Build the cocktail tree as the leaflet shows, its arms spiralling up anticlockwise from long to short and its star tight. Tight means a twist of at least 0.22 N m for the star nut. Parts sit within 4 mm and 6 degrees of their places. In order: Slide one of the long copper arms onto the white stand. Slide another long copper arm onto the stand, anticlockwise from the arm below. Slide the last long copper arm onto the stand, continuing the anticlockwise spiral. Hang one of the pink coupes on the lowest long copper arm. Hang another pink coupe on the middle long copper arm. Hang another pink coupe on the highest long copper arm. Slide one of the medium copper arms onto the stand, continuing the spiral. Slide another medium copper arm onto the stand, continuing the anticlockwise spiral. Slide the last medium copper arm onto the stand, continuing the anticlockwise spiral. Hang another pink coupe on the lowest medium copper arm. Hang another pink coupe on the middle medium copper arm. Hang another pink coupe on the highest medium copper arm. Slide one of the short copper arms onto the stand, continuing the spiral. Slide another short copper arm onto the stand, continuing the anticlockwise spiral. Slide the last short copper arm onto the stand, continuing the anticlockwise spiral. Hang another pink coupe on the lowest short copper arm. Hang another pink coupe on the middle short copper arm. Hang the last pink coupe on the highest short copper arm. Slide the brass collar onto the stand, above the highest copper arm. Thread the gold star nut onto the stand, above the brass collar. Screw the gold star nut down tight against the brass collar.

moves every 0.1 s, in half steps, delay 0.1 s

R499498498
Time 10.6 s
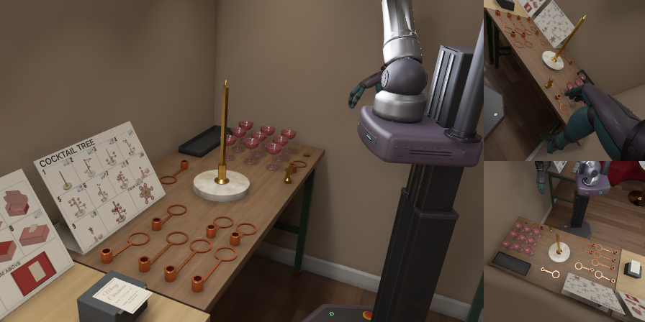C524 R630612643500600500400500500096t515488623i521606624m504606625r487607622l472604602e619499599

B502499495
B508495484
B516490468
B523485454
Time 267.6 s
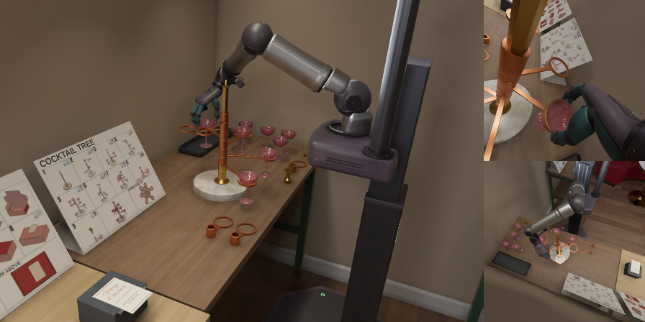C524 R475637642497600503418499443068t515504624i524587626m506587625r490543555l478542551e518547584

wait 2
Rt501508500i500497500m500496500
Rt500503500i500499500m500499500
Rt500499500i500501500m500501500
Rt500497500i500503500m500503500
Rt500495500i500505500m500505500
Rt500488499i500510500m500514500r500500503l500498504
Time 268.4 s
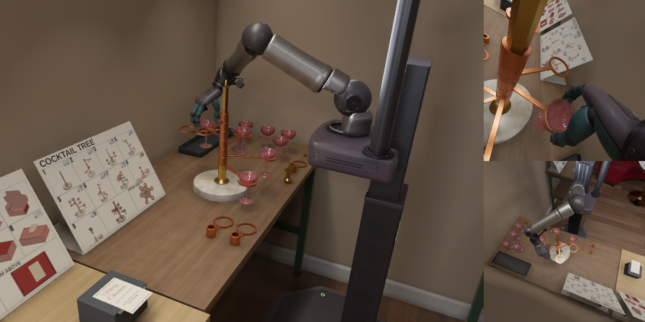C524 R475637642497600503418499443074t515501624i524590626m506590625r490543555l478542551e518547584

Rt500490500m500512500r500499504l500499503
Rt500494500i500507500r500498507l501498506
Ri500504500m500502500r500499503l501500503
Rr500500502l500500503
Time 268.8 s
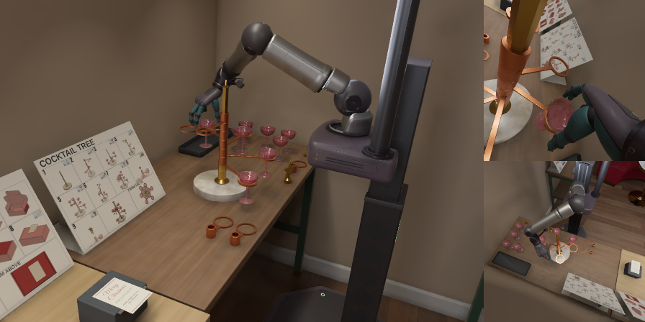C524 R475637642497600503418499443095t515492624i524601626m507602625r490541562l478540556e518547584

Rr500500502l500500502
hold
Rr500500502
Rr500500502l500500501
Rr500500502
hold
Rl501499501
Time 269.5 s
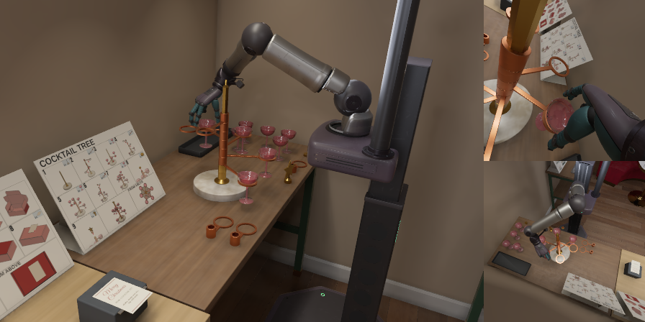C524 R475637642497600503418499443095t515492624i524602626m507602625r490541565l478540559e518547584

R504494501e497506497
R504488499
R502474499498500500500
R502458500497500497500
R509442506497500497500
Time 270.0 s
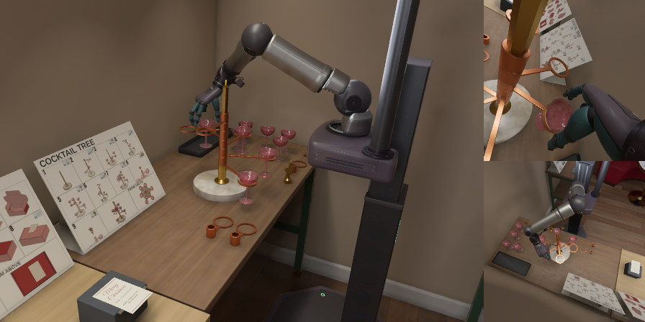C524 R475635642497600502418499443095t515492624i524602626m507602625r490541566l479539560e518546583

R517430515497500495500
R536436530497502497500e514478516
R557452550497504497500e513486530
R574474566499506498500e513496547
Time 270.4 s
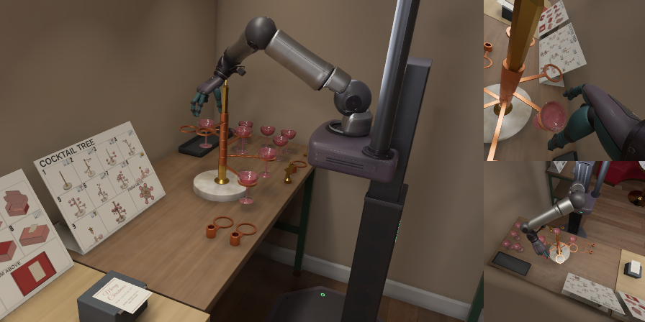C524 R478624645499600500417500444095t515492624i524602626m507602625r490541566l479539560e521542585

R582490575498508500500e514502557
R587498578500508500500e515506562
R590502575500508500500e515508564
R595508574500506500500e517510564
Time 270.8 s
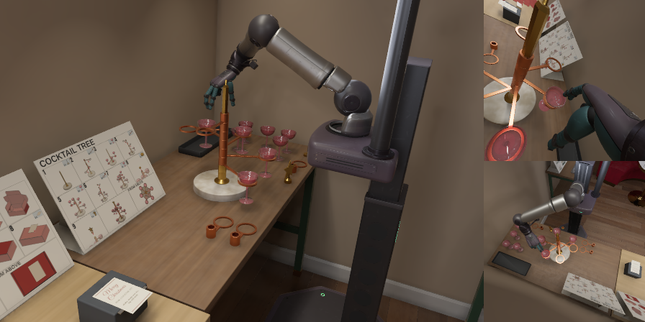C524 R490622656500600500415500447095t515492624i524602626m507602625r490541566l479539560e523542592

R596512570500506500500e516514566
R598518569500506500500e518518567
R597522564500506500500
R598526560500506500500
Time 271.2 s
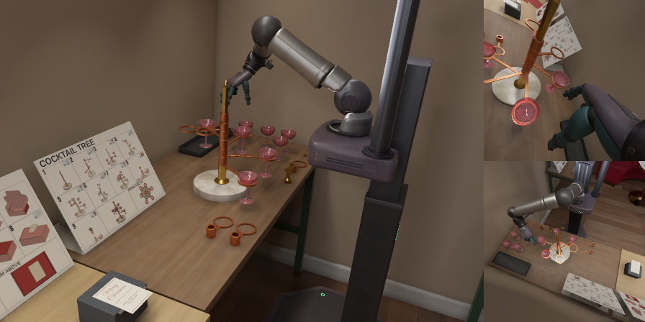C524 R508625670500600500413500451095t515492624i524602626m507602625r490541566l479539560e527545606

R597528556500506500500
R596532554e525528564
R594536551500504498500e525534564
R593538549500504498500e527536565
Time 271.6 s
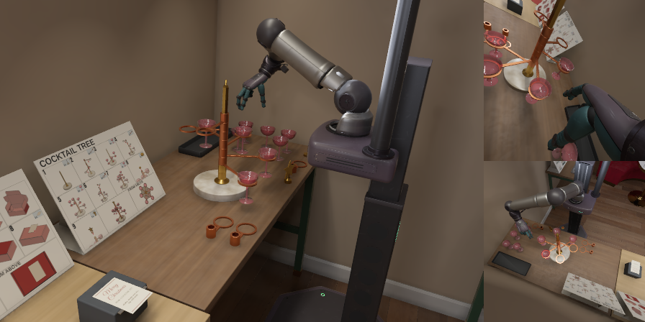C524 R522629678499600500412499453095t515492624i524602626m507602625r490541566l479539560e530547614

R595540547500506500500e533536566
R595544547500506500500
R593550547
R586558543500504500500
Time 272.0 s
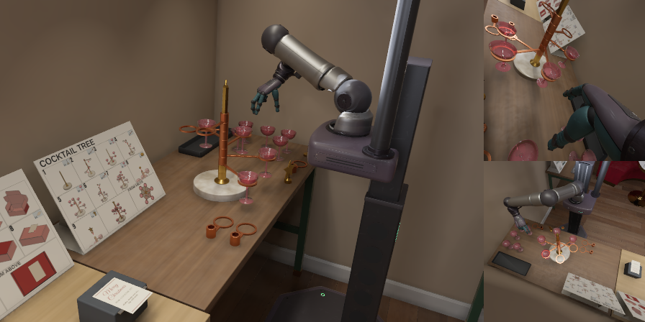C524 R538636687500600499410500456095t515492624i524602626m507602625r490541566l479539560e536553626

R579570537e538554559
R565578529500504500500e532558552
R546584520e523560539
R526580511
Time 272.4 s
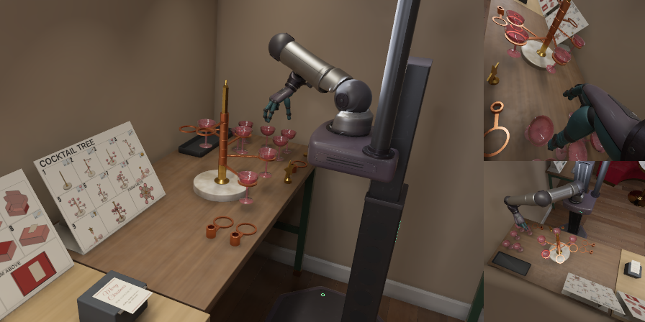C524 R553649694500600499409499458095t515492624i524602626m507602625r490541566l479539560e544564638

R513570505
R506554501
R502538499
R502524499
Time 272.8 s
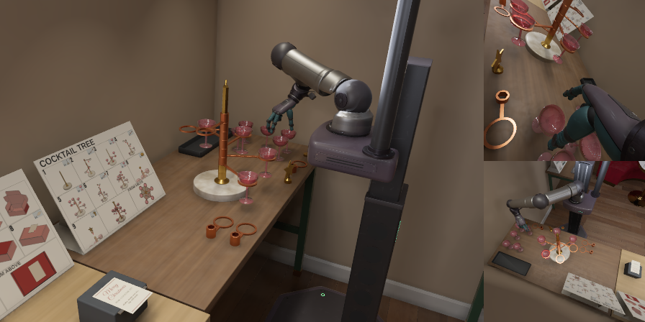C524 R555660696500600499409499458095t515492624i524602626m507602625r490541566l479539560e545569641

hold
hold
hold
hold
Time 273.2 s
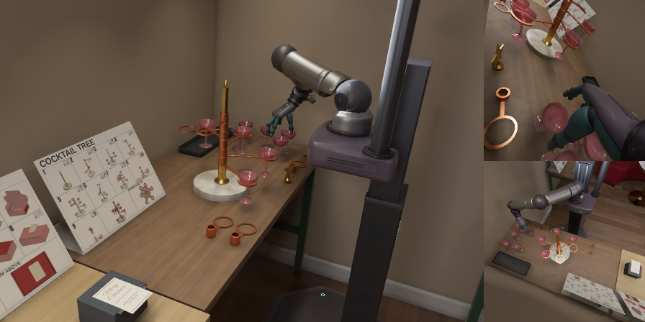C524 R555663696500600499409500458095t515492624i524602626m507602625r490541566l479539560e546571641

hold
hold
R499498496
hold
R499498496
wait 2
R502502499
R504508499
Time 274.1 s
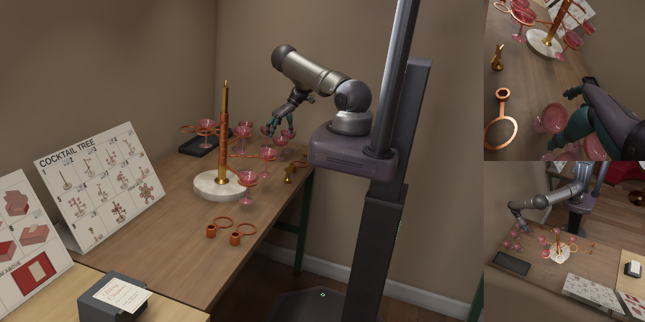C524 R555663696500600499409500458095t515492624i524602626m507602625r490541566l479539560e546571641

R504518499
R504526499e501522504
R504528499e501524504
R502528499
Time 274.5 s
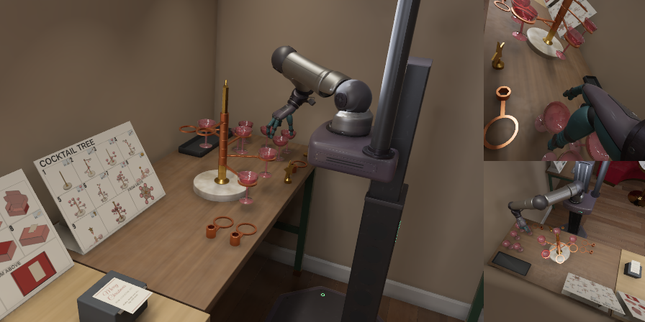C524 R555667696500600499409500458095t515492624i524602626m507602625r490541566l479539560e546574642

R502522499
R500516498
hold
R500502498
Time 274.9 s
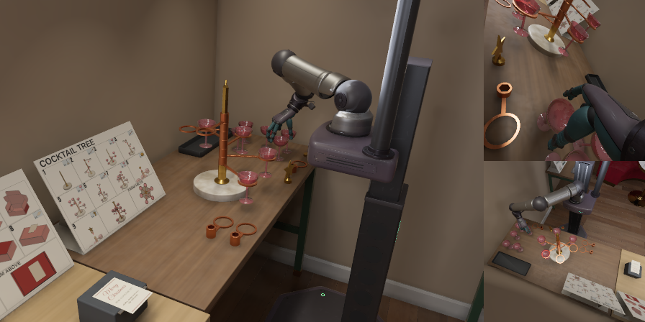C524 R556670696500600499409500458095t515492624i524602626m507602625r490541566l479539560e546576643

hold
hold
Rt500505500i500497500m500495500
hold
Rt500505500i500497500m500495500
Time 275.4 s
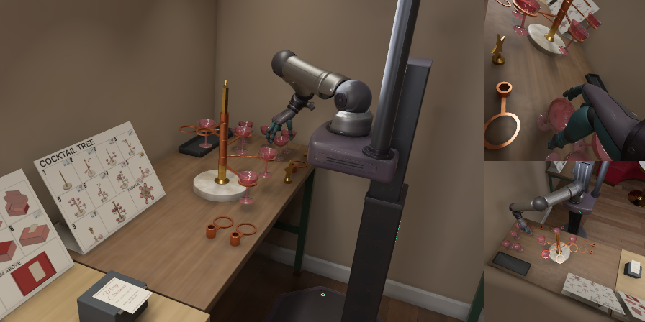C524 R556671696500600499409500458087t515496625i524599626m507599625r490541566l479539560e547576643

Rt500504500i500497500m500495500
Rt500505500i500497500m500495500
Rt500505500i500497500m500495500
Rt500504500i500497499m500495500
Rt500504500m500495500
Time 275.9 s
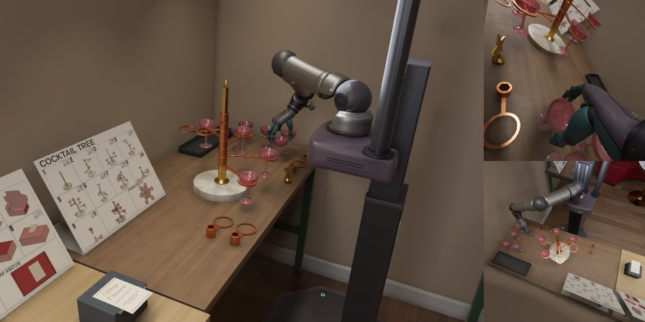C524 R556671696500600499409500458077t515502625i524595626m506593625r490541566l479539560e547576643

Rt500504500i500497500m500495500
Rt500504500i500494500m500495500
Rt500499500m500500499
Rt500499500i500495500m500501500
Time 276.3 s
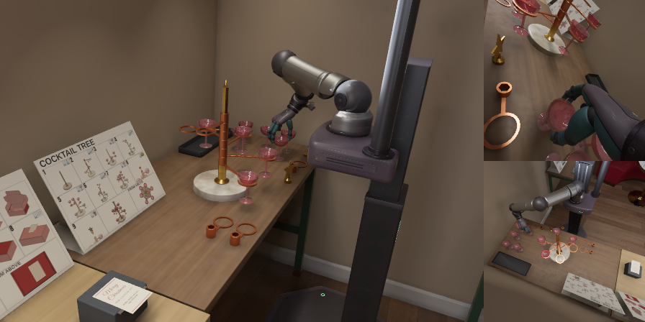C524 R556671696500600499409500458069t515505624i524589625m506588625r490541566l479539560e547576643

Rt500501500i500499500m500499500
Rt500506500i500499500m500497500
Rt500511500i499497500m500495500r500500498l500500498
Rt500513500i499494500m500494499r500500497
Rl501500497
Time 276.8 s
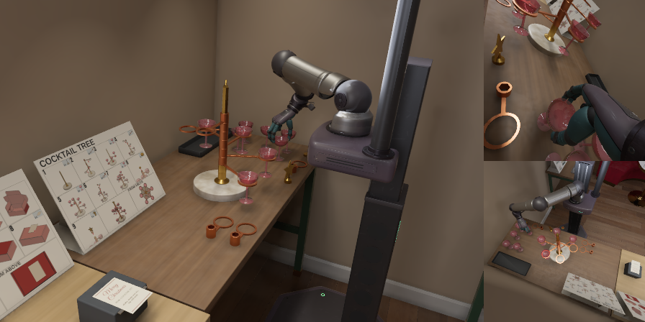C524 R556671696500600499409500458067t515506624i523588625m506588625r490541564l479539558e547576643

Rt501512500i500493500m500492499r500500497
Rr500500497l501501497
R500494498
R500488498r500500497l500500498
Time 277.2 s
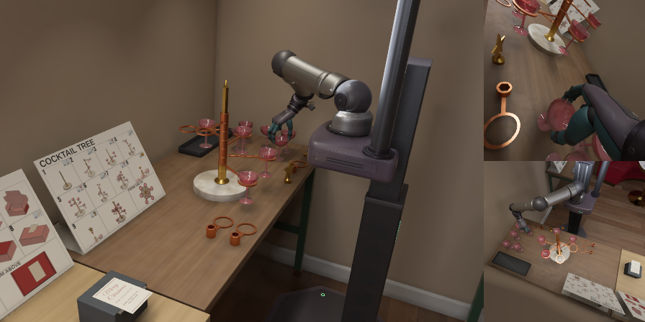C524 R556671696500600499409500458066t515506624i524587625m506588625r490541561l479540555e547576643

R501478496l500500498
R501470496
R501460496r500501498l500501498
R501452496e492474490
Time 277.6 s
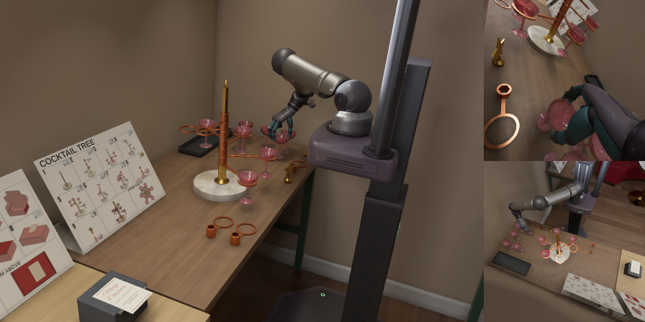C524 R556667696500600499409500458066t515506624i524587625m506588625r490540559l479540553e546574642

R500440498e491468487
R498432500r500501498l500501499e493464486
R500420500e496456484
R499410498e496450483
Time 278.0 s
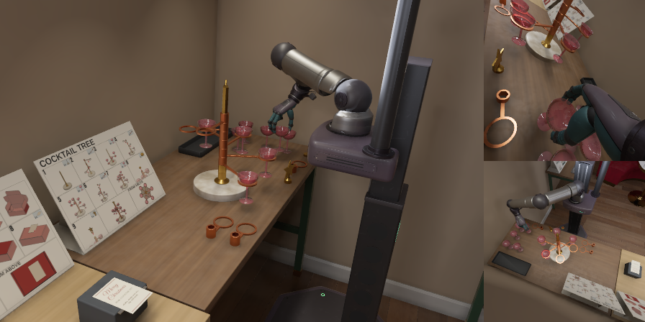C524 R555658696500600499409500458066t515506624i524587625m506587625r490542557l478541552e545569640

R495402497500498500500e495446478
R487402493500496500500e494448476
R476406488500492500500e495444472
R467410483500490500500e500432469
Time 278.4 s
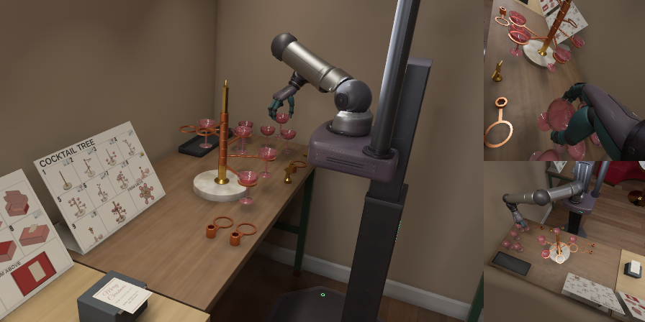C524 R554642696500600500410500457066t515506624i524587625m506587625r490542556l478541551e544560637

R454416478500488500500e497436464
R444422475500486500500e493444463
R435430473500484500500e495448462
R427436471500482500500e495452464
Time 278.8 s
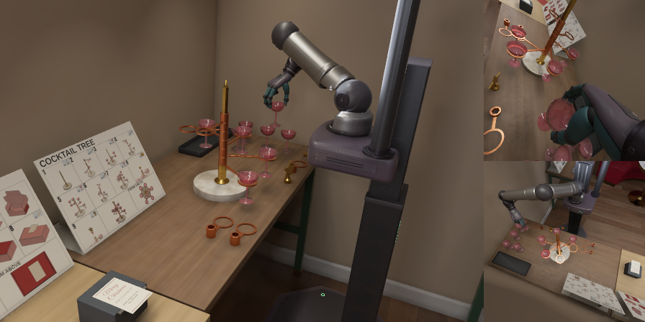C524 R546628692500600500413500451066t515506624i524587625m506587625r490542556l478541551e544550631

R423444470500480500500
R421452469500478500500
R421456469500478500500
R420458467500478502500
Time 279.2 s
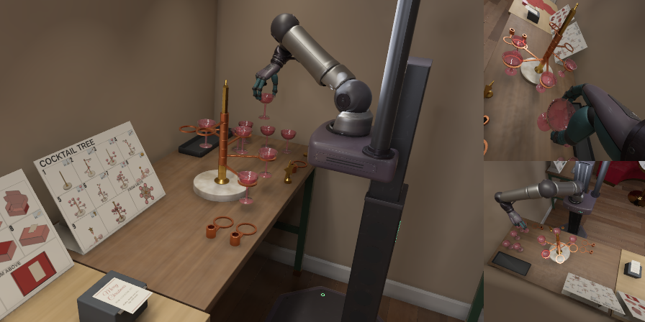C524 R531618687500600500421500439066t515506624i524587625m506587625r490542556l478541551e541542624

R420458465500480502500
R419458463500480502500e492480473
R419460461500478500500e494482476
R420460459500478500500e489488477
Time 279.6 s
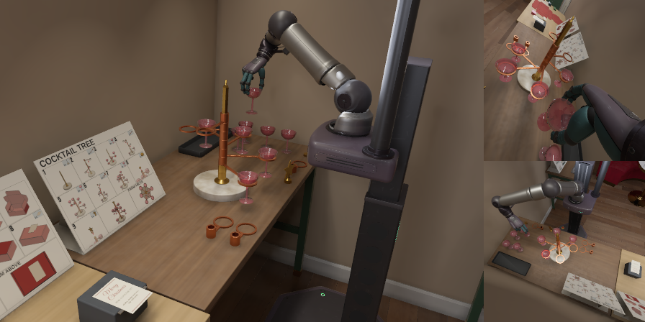C524 R517611681500600499429500430066t515506624i524587625m506587625r490542556l478541551e539539619

R418464458500478500500
R418468456500478500500
R417470452500478502500
R420472450500478502500
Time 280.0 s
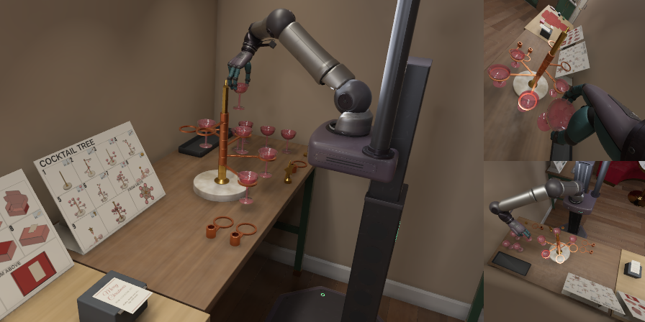C524 R504607675500600500437500422066t515506624i524587625m506587625r490542556l478541551e537538616

R423474445500478502500
R427478440500478500500e476508473
R430480436500478500500e475508469
R433484433500480500500e475508469
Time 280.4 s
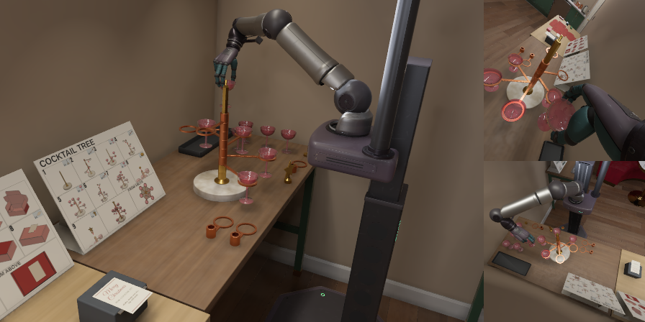C524 R491603666500600499448500415066t515506624i524587625m506587625r490542556l478541551e534539612

R433486431500480502500e477508469
R435490430500480502500
R436494428500480500500
R437496424500480500500
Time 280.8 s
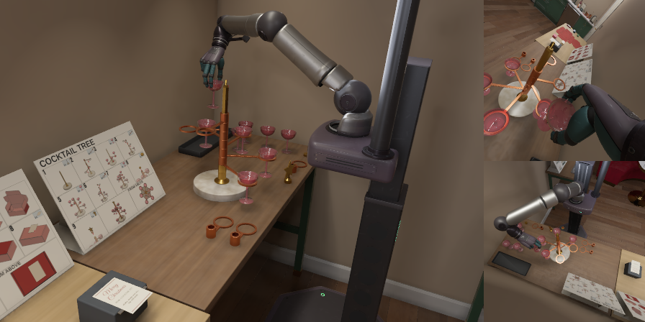C524 R479601655500600499459499409066t515506624i524587625m506587625r490542556l478541551e530540606

R437496422500480500500
R442498419500480502500
R449498417500480502500e477506461
R458498413500480500500e479502453
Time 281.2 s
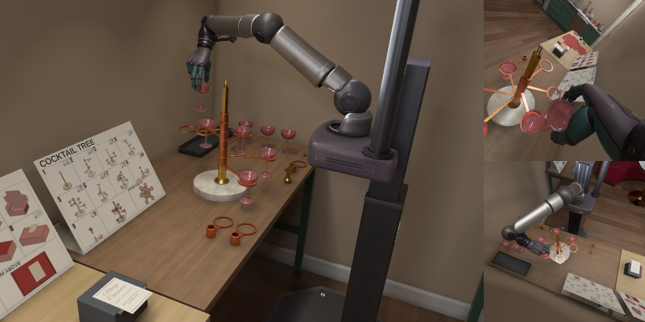C524 R467601640500600499471499404066t515506624i524587625m506587625r490542556l478541551e526541599

R469498411500482500500e484496448
R479502414500484500500
R487506420500486500500t499512499r500501500
R492508428500488500500
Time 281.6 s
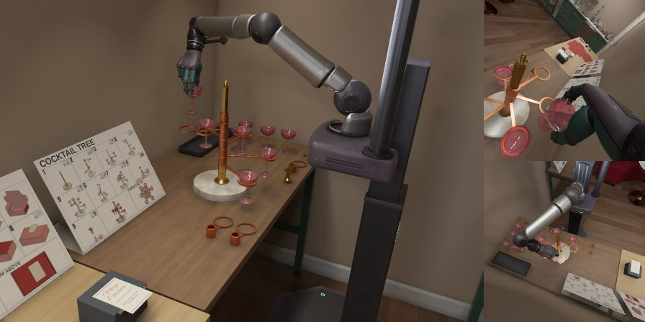C524 R463601627500600500480500402066t515506624i524587625m506587625r490542556l478541551e524540592

R495512439
R497516448500494502500
R500518459
R502516468
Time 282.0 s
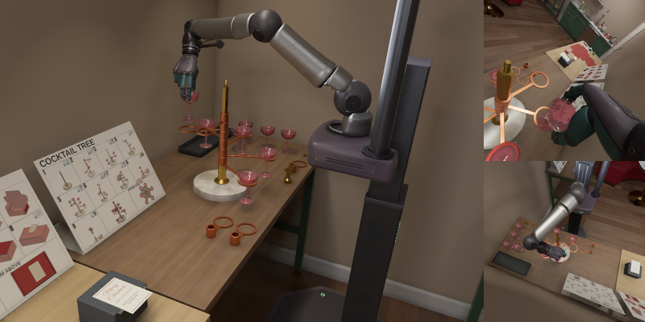C524 R461603616500600500485500401066t514506624i524587625m506587625r490543556l478541551e524537585

R504512478t501512500
R503508486
R503506495
hold
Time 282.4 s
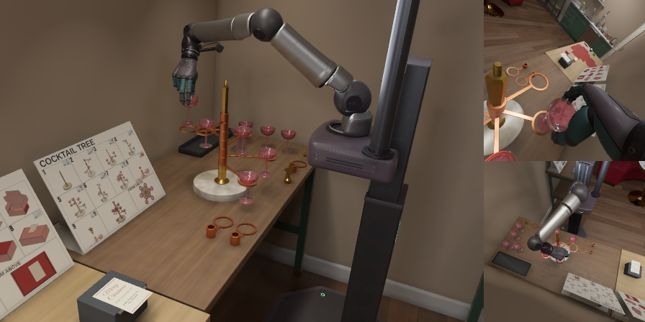C524 R461606612499600500485500401066t515506624i524587625m506587625r490543556l478541551e524536582

hold
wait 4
R505498503
Re494508499
Rt502512500
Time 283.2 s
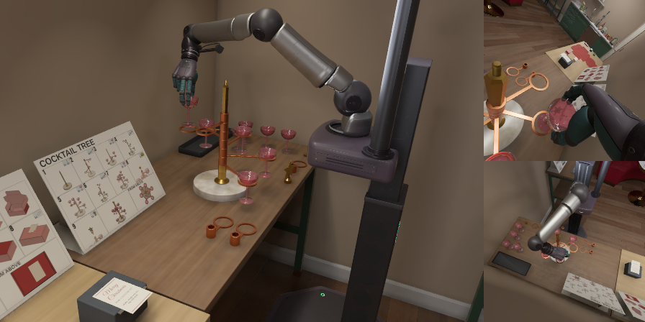C524 R461606612499600500486499401066t515506624i524587625m506587625r490543556l478541551e524537582

hold
hold
hold
R502498500499500498500
